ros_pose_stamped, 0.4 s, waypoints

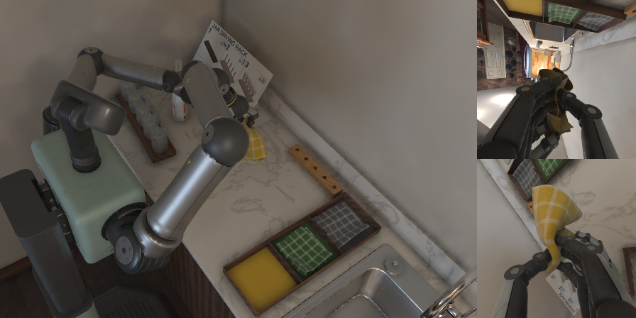R 537 -20 1301, 46 -6 -88, -79 43 -44, 8, tips 0 -12 144, 23 3 146, 0 14 146, -23 0 146. L 541 11 1206, 16 -97 -18, 99 17 -1, 0, tips 0 8 147, 23 -1 147, 0 -9 149, -23 -4 147. Base. Camera -124 -770 2320, 42 49 -76, 81 -58 8
right_pose: {position: {x: 0.5374, y: -0.0201, z: 1.3013}, orientation: {x: -0.513, y: 0.824, z: -0.154, w: 0.185}}
right_gripper: {position: 0.0079}
right_thumb: {thumb_x: 0.0000, thumb_y: -0.0120, thumb_z: 0.1437}
right_index: {index_x: 0.0230, index_y: 0.0031, index_z: 0.1455}
right_middle: {middle_x: 0.0000, middle_y: 0.0137, middle_z: 0.1456}
right_ring: {ring_x: -0.0230, ring_y: -0.0005, ring_z: 0.1458}
left_pose: {position: {x: 0.5411, y: 0.0114, z: 1.2062}, orientation: {x: 0.493, y: 0.589, z: -0.417, w: 0.486}}
left_gripper: {position: 0.0000}
left_thumb: {thumb_x: 0.0000, thumb_y: 0.0081, thumb_z: 0.1468}
left_index: {index_x: 0.0230, index_y: -0.0008, index_z: 0.1471}
left_middle: {middle_x: 0.0000, middle_y: -0.0090, middle_z: 0.1486}
left_ring: {ring_x: -0.0230, ring_y: -0.0040, ring_z: 0.1467}
base: {forward: 0.0000, left: 0.0000, turn_left: 0.000}

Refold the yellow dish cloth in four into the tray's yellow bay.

right_pose: {position: {x: 0.5375, y: -0.0201, z: 1.3013}, orientation: {x: -0.513, y: 0.824, z: -0.154, w: 0.185}}
right_gripper: {position: 0.0001}
right_thumb: {thumb_x: 0.0000, thumb_y: -0.0073, thumb_z: 0.1417}
right_index: {index_x: 0.0230, index_y: 0.0014, index_z: 0.1443}
right_middle: {middle_x: 0.0000, middle_y: 0.0124, middle_z: 0.1458}
right_ring: {ring_x: -0.0230, ring_y: -0.0033, ring_z: 0.1445}
left_pose: {position: {x: 0.5428, y: 0.0116, z: 1.2064}, orientation: {x: 0.493, y: 0.589, z: -0.417, w: 0.486}}
left_thumb: {thumb_x: 0.0000, thumb_y: -0.0039, thumb_z: 0.1415}
left_index: {index_x: 0.0230, index_y: 0.0042, index_z: 0.1449}
left_middle: {middle_x: 0.0000, middle_y: 0.0009, middle_z: 0.1454}
left_ring: {ring_x: -0.0230, ring_y: 0.0008, ring_z: 0.1447}
base: {forward: 0.0000, left: 0.0001, turn_left: 0.000}
